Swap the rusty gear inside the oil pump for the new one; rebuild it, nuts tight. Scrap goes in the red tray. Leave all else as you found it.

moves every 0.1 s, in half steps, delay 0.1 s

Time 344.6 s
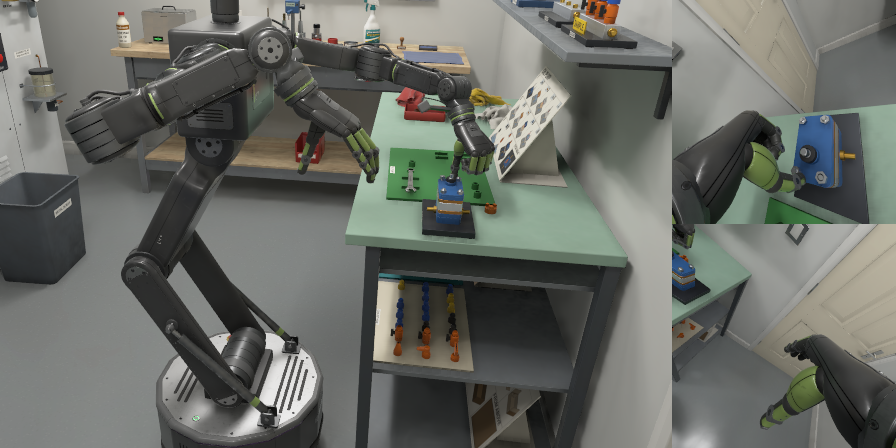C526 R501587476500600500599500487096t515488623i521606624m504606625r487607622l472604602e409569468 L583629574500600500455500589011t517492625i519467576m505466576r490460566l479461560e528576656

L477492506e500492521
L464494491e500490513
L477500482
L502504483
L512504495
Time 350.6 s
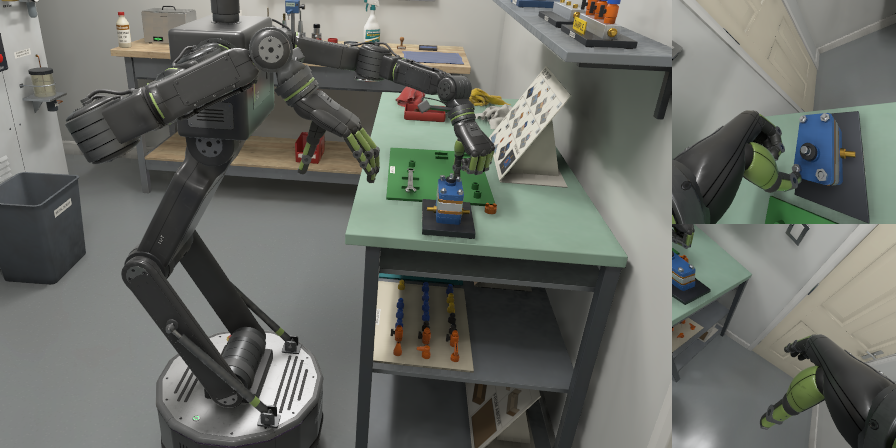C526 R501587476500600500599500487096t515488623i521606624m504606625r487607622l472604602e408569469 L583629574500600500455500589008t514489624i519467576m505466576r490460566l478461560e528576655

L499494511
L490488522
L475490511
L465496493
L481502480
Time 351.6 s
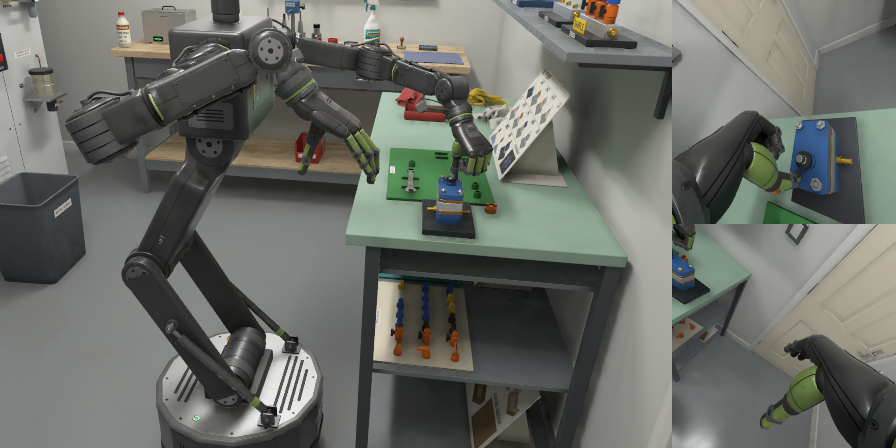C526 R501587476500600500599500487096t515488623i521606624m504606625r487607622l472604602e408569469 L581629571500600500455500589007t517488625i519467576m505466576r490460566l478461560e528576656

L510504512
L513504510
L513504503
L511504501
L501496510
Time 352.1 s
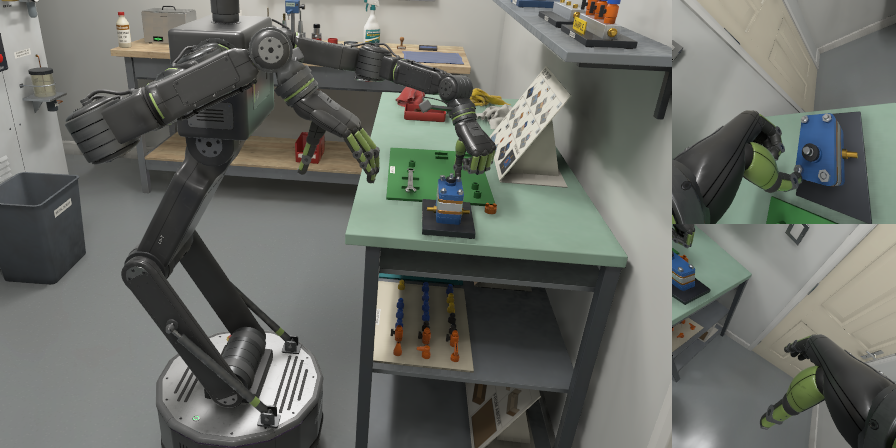C526 R501587476500600500599500487096t515488623i521606624m504606625r487607622l472604602e409569468 L584629574500600500455500589009t515491625i519467576m505466576r490460566l479461560e528576655

L488490520
L472490510e499490527
L462496492
L481502480
L505506478
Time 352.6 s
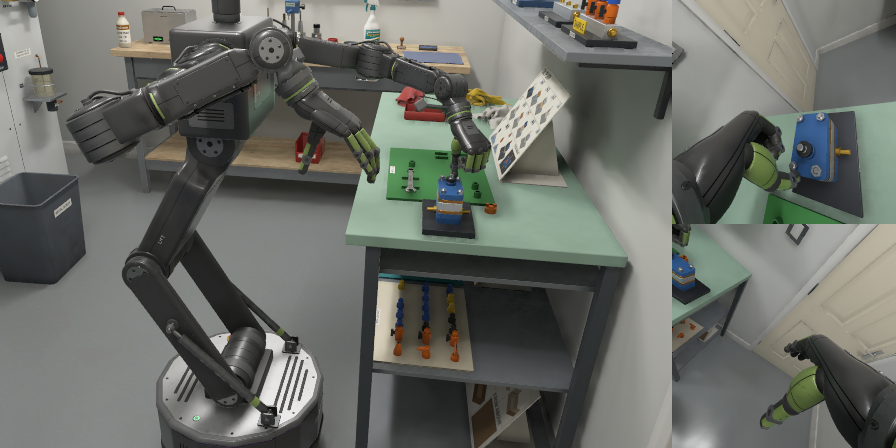C526 R501587476500600500599500487096t515488623i521606624m504606625r487607622l472604602e408569469 L579628574500600500455500589006t515487625i519467576m505466576r490460566l479461560e528575659

L509504489
L506502508
L506502516
L507504515
L505504512
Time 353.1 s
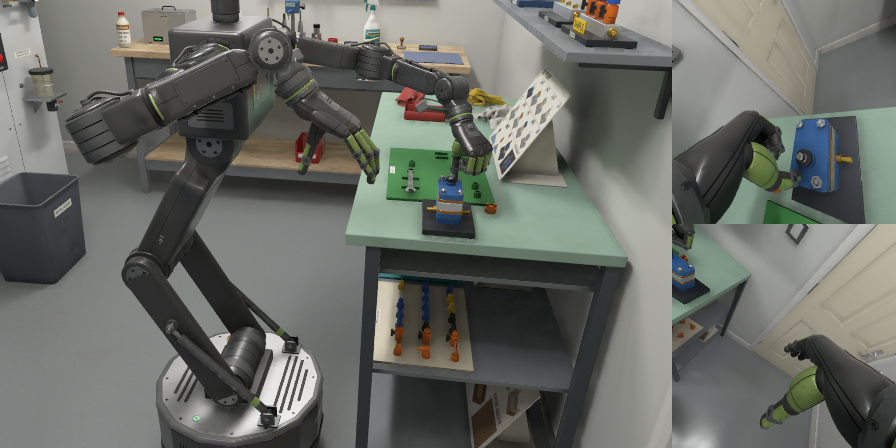C526 R501587476500600500599500487096t515488623i521606624m504606625r487607622l472604602e408569469 L581629572500600500455500589006t518487625i519467576m505466576r490460566l479461560e528575656

hold
L500504503
hold
L500502503
L504502505
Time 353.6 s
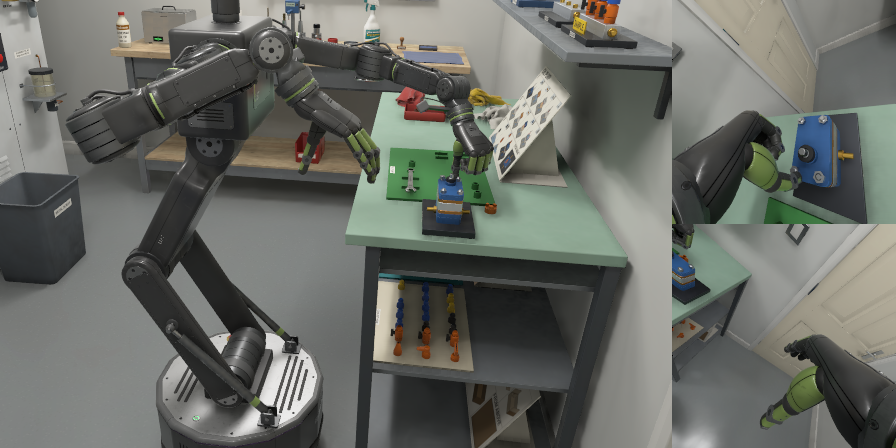C526 R501587476500600500599500487096t515488623i521606624m504606625r487607622l472604602e408569469 L582629573500600500455500589008t516489625i519467576m505466576r490460566l479461560e528575657

L509502505
L513502500
L510500497
L497494513
L487490529
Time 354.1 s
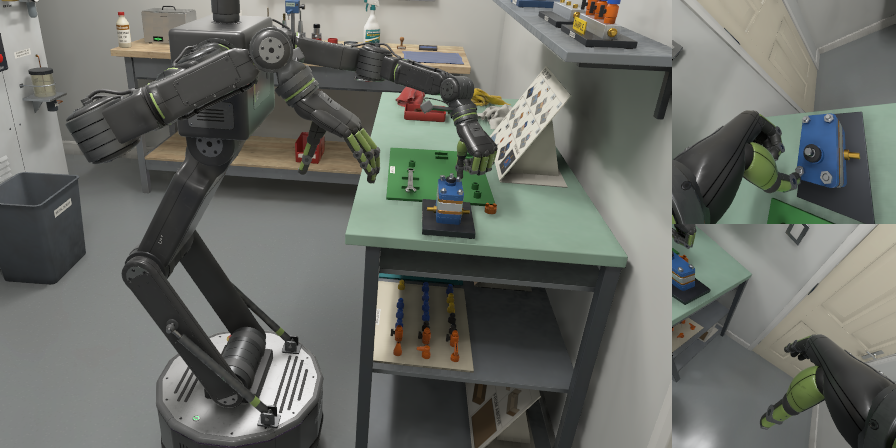C526 R501587476500600500599500487096t515488623i521606624m504606625r487607622l472604602e408569469 L584629573500600500455500589008t514490624i519467576m505466576r490460566l478461560e528576655

L485490526
L486494512
hold
L496498501
L497498500
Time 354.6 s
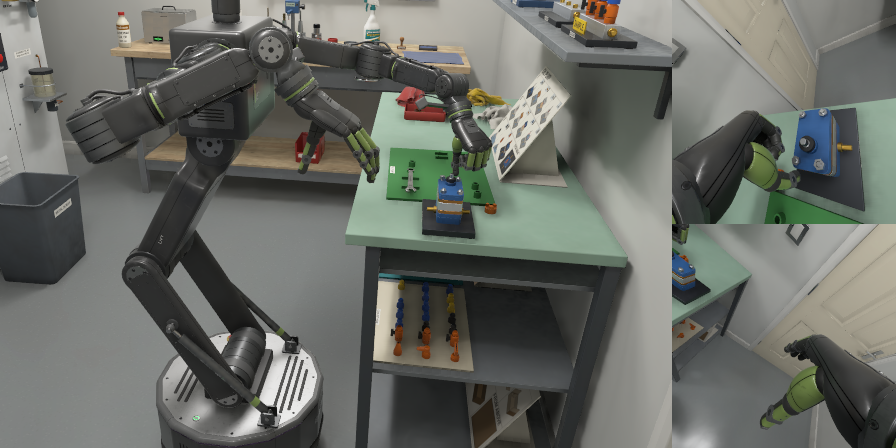C526 R501587476500600500599500487096t515488623i521606624m504606625r487607622l472604602e408569469 L582628577500600500455500589006t515487625i519467576m505466576r490460566l478461560e527575660

hold
hold
hold
hold
L497482503500498500500
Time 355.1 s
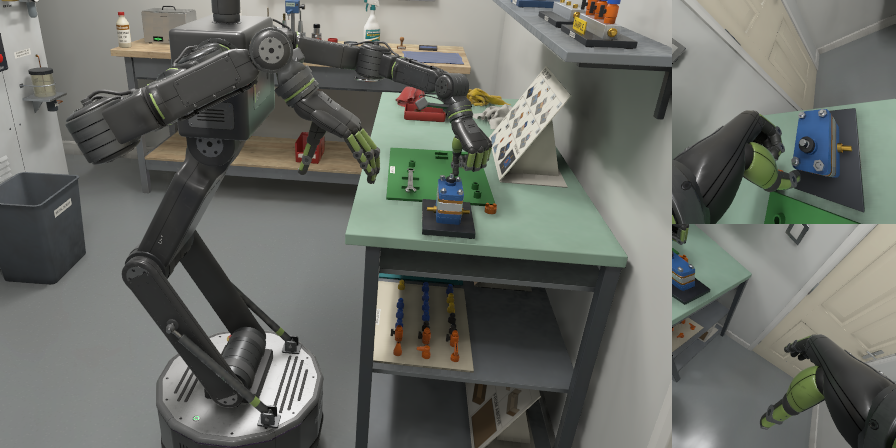C526 R501587476500600500599500487096t515488623i521606624m504606625r487607622l472604602e408569469 L581628577500600500455500589006t515487625i519467576m505466576r490460566l478461560e527575660

L493468504500492500500
L484474506500482500500e500476518
L474490506500474500500e500478521
L471496509500470500500
L471498509500470500500
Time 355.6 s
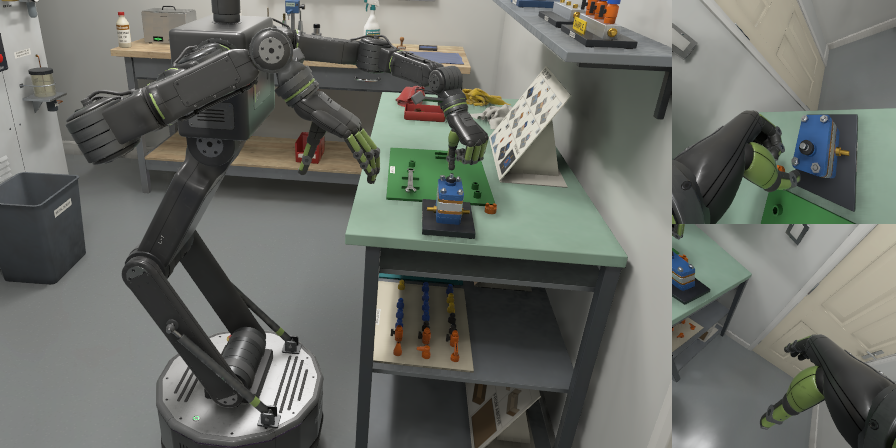C526 R501587476500600500599500487096t515488623i521606624m504606625r487607622l472604602e408569469 L578624578500600500442500582006t515487625i519467576m505466576r490460566l478461560e527570665

L475502511500472500500
L476508509500474500500
L484514506
L493518504500494500500
L497514503
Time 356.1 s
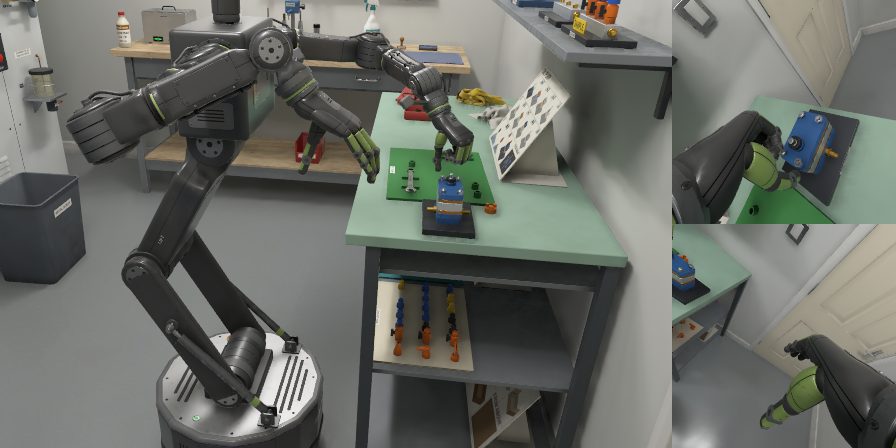C526 R501587476500600500599500487096t515488623i521606624m504606625r487607622l472604602e408569469 L573626579500600500427500569006t515487625i519467576m505466576r490460566l478461560e527570668

hold
L498500501
hold
hold
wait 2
L493498488
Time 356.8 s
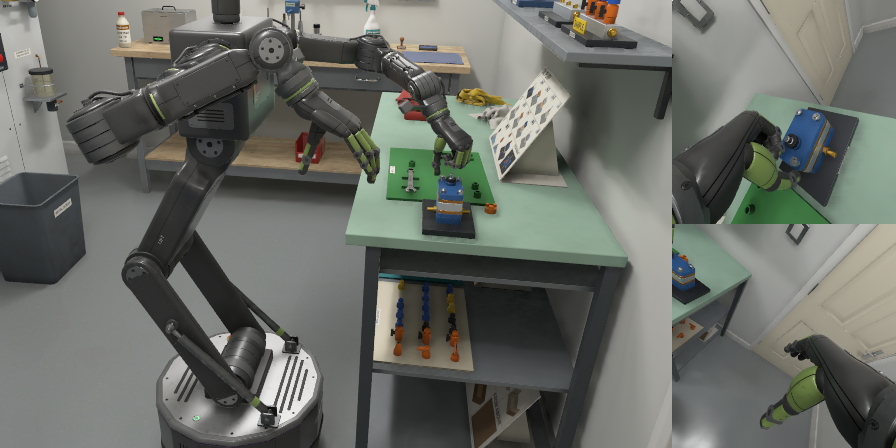C526 R501587476500600500599500487096t515488623i521606624m504606625r487607622l472604602e408569469 L572628579500600500427500568006t515487625i519467576m505466576r490460566l478461560e527571668

L489500475
L498502476
L511504485
L515502503
L511500517
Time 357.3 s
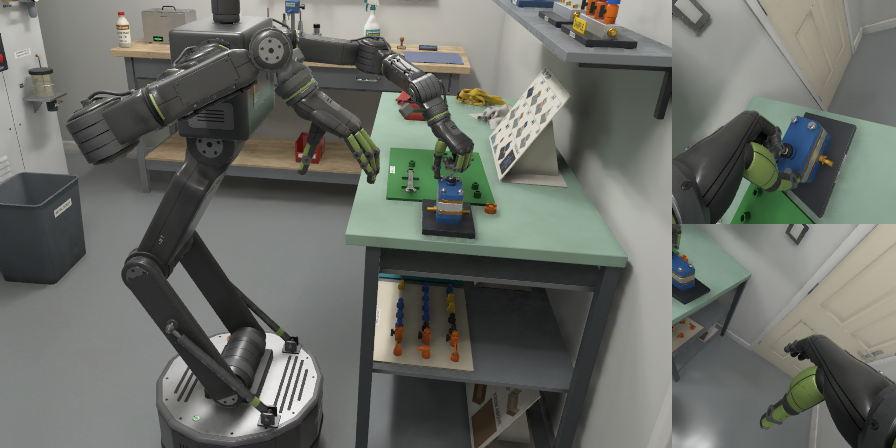C526 R501587476500600500599500487096t515488623i521606624m504606625r487607622l472604602e408569469 L573629574500600500427500568009t516491625i519467576m505466576r490460566l478461560e528572663

L514500520
L518498516e500494503
L507496518e499492508
L491492518e497496518
L474492501e499494508
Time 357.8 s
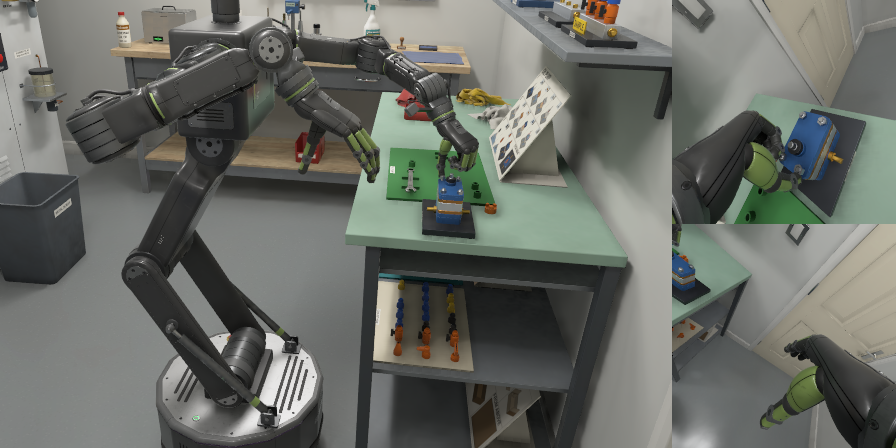C526 R501587476500600500599500487096t515488623i521606624m504606625r487607622l472604602e408568469 L576629578500600500427500568008t515489625i519467576m505466576r490460566l478461560e527572665

L471496480
L487500475
L508504485
L515502503
L511500517
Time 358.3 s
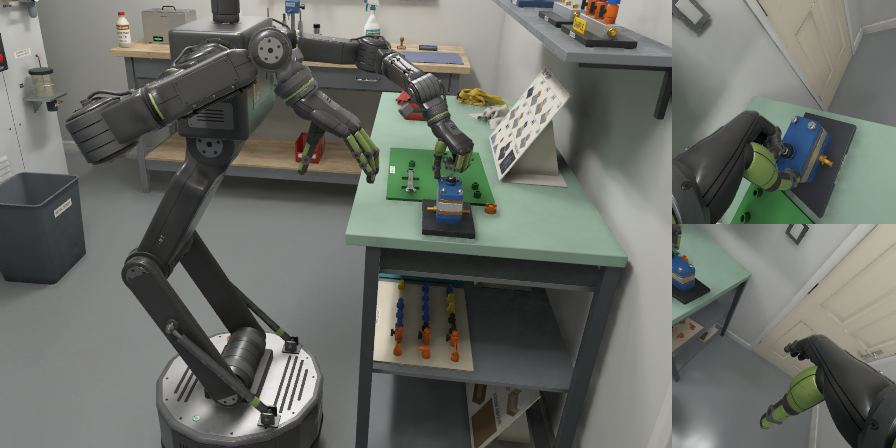C526 R501587476500600500599500487096t515488623i521606624m504606625r487607622l472604602e408569469 L573629574500600500427500568009t516490625i519467576m505466576r490460566l478461560e528572663

L514498520
L517498517
L507494518
L494492518
L479492500
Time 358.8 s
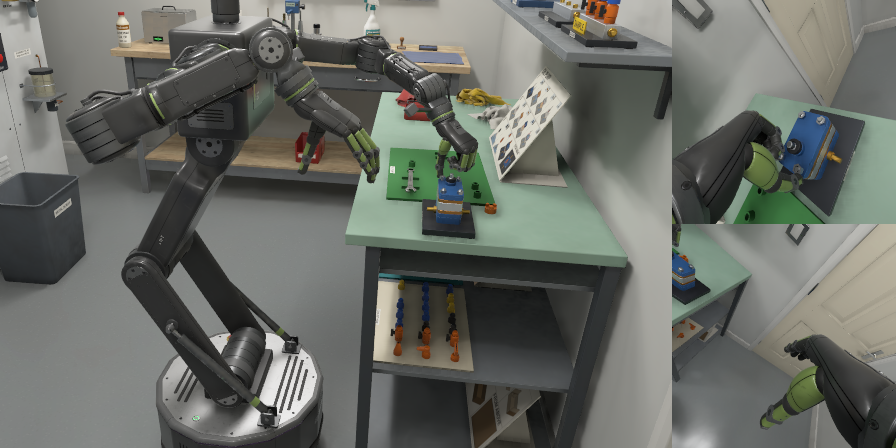C526 R501587476500600500599500487096t515488623i521606624m504606625r487607622l472604602e408569469 L575629578500600500427500568009t516491625i519467576m505466576r490460566l478461560e527572665

L469496479
L485500473
L508504485
L514504504
L510500518
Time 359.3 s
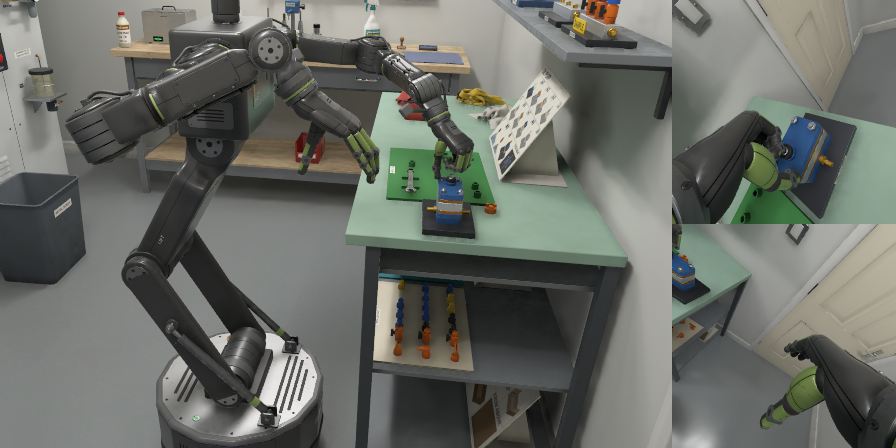C526 R501587476500600500599500487096t515488623i521606624m504606625r487607622l472604602e408569469 L572629574500600500427500568008t516489625i519467576m505466576r490460566l478461560e528572663

L515498521
L518498519
L509496521
L495492519
L476492499
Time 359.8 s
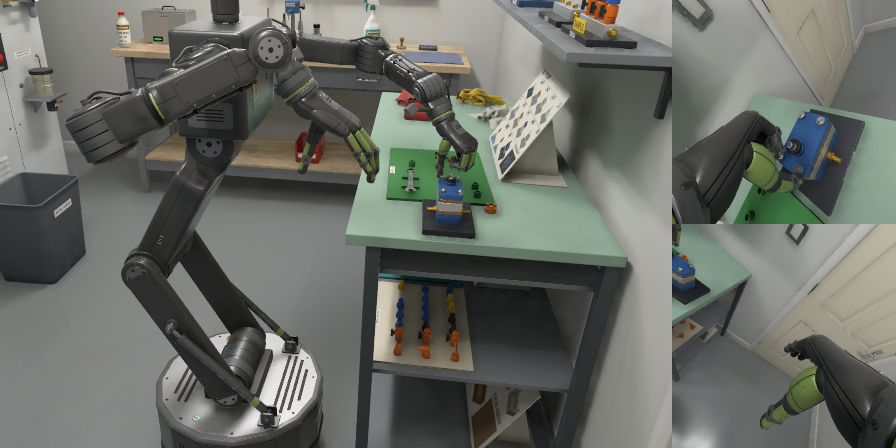C526 R501587476500600500599500487096t515488623i521606624m504606625r487607622l472604602e409569468 L575629578500600500426500568009t516490625i519467576m505466576r490460566l478461560e527572665

L469496479e503496487
L485500473e504498476
L508502485e504502476
L514504504e501502494
L513502518e498502510
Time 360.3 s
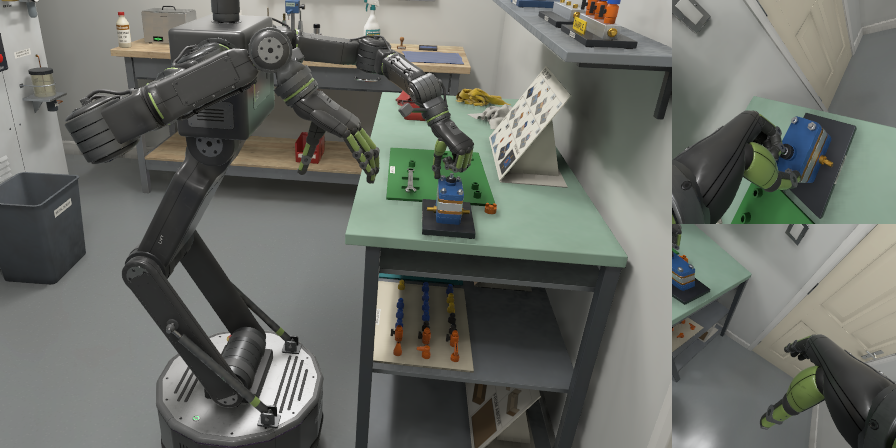C526 R501587476500600500599500487096t515488623i521606624m504606625r487607622l472604602e408569469 L573629574500600500427500568008t516489625i519467576m505466576r490460566l478461560e528572663

L515498521e498502510
L517498517e500498503
L504494520
L490490522
L483490514
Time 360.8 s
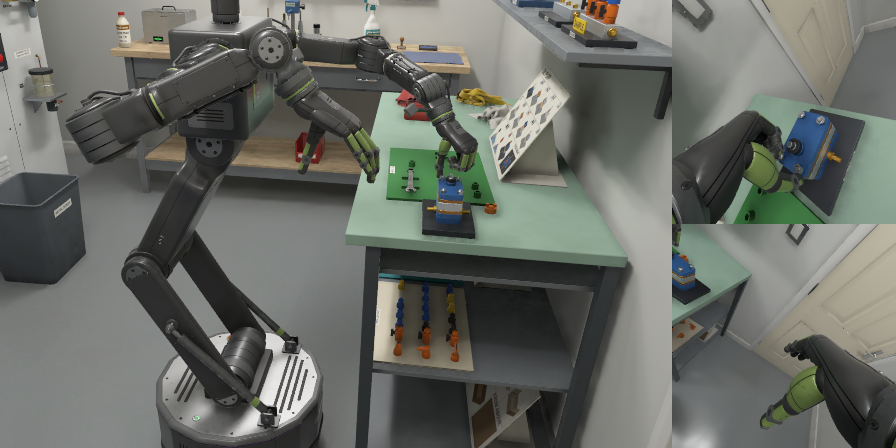C526 R501587476500600500599500487096t515488623i521606624m504606625r487607622l472604602e409569468 L575628578500600500427500568008t515489625i519467576m505466576r490460566l478461560e527571667

L485494504
hold
L496498501
hold
hold
